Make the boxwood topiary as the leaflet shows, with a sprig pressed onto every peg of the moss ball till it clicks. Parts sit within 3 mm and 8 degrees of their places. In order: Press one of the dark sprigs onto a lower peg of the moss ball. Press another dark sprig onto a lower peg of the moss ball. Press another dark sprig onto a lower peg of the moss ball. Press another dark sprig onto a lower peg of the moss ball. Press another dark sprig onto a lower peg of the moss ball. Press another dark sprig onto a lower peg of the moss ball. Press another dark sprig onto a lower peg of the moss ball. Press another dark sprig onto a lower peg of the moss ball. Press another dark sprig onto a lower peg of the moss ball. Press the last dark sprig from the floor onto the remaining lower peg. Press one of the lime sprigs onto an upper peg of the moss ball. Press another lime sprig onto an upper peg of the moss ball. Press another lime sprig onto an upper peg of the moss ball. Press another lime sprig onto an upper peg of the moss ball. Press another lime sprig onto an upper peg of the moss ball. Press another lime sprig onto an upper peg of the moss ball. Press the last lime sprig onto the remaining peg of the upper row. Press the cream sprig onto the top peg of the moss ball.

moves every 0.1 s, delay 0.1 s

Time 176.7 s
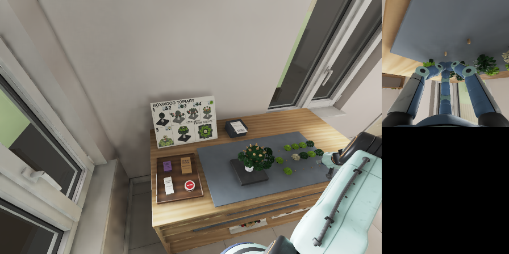C542 R690683382530583547448472581000t500495647i506504647m494504647e616578312 E480542

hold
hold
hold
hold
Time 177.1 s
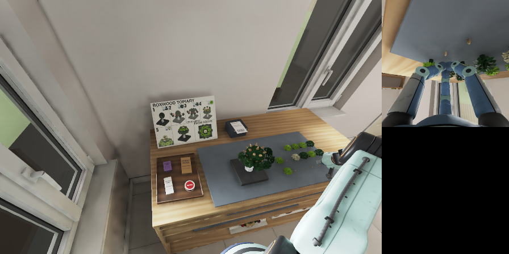C542 R690683382530583547448472581000t500495647i506504647m494504647e616578312 E480542

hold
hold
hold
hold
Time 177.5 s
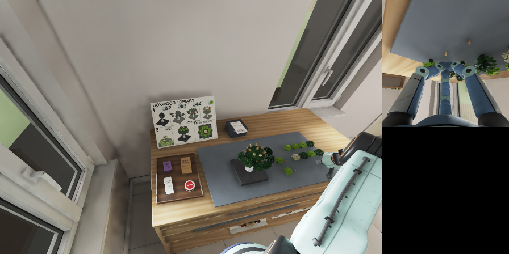C542 R690683382530583547448472581000t500495647i506504647m494504647e616578312 E480542

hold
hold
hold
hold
